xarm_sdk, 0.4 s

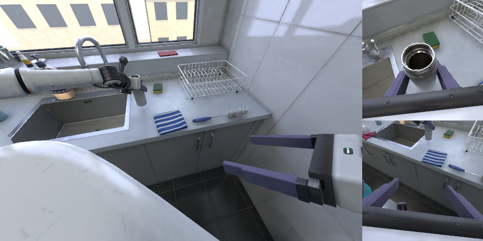R 349 -16 233, 14 76 -63, 93 -32 -18, 128. L 543 559 128, 68 33 -66, 43 -90 0, 61. Camera 139 41 500, 60 36 -72, 51 -86 0
right.set_servo_cartesian([348.6, -15.6, 233.4, -164.2, -48.8, 59.1])
right.set_gripper_position(850)
left.set_servo_cartesian([542.7, 559.0, 127.9, -179.7, -48.8, 25.4])
left.set_gripper_position(405)

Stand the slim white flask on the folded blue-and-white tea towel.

right.set_servo_cartesian([348.5, -15.7, 233.4, -164.2, -48.8, 59.1])
left.set_servo_cartesian([542.5, 548.5, 142.9, -179.8, -48.7, 25.5])
left.set_gripper_position(337)
